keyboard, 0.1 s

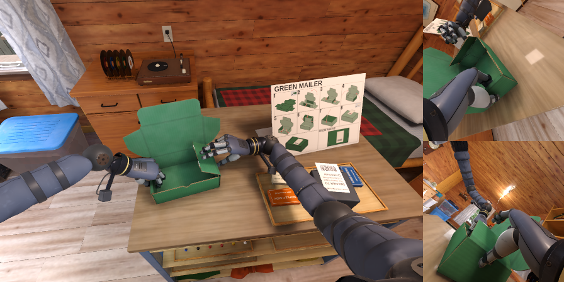R -2 517 413, -87 48 -12, -44 -86 -24, 94, tips 15 -14 122, 24 92 125, 6 98 125, -10 40 66, -21 39 60. L -208 593 360, -4 99 15, -98 -1 -21, 3, tips 15 -40 125, 23 -59 124, 6 -57 123, -10 -43 55, -22 -42 51. Base. Head -12 46. Camera 632, 0 72 70, 100 0 0

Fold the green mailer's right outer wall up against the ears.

R> x6 index 0 -4 0 middle 0 -2 0 L> x3
